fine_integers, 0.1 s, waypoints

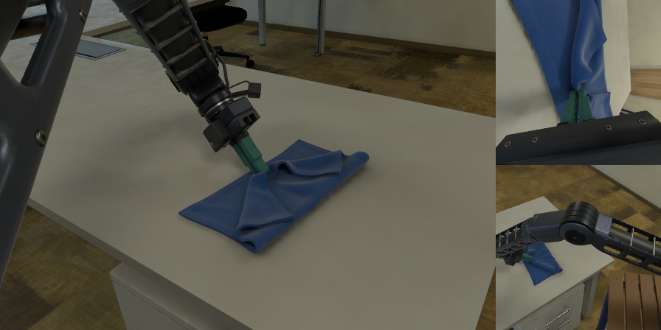R 366 706 27, 44 -57 -69, 42 -55 72, 4. Camera 262 68 441, 11 84 -53, 99 -16 -4
36614,70582,2691,22356,7612,3216,432

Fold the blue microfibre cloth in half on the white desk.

36148,71466,2891,22373,7624,3208,0
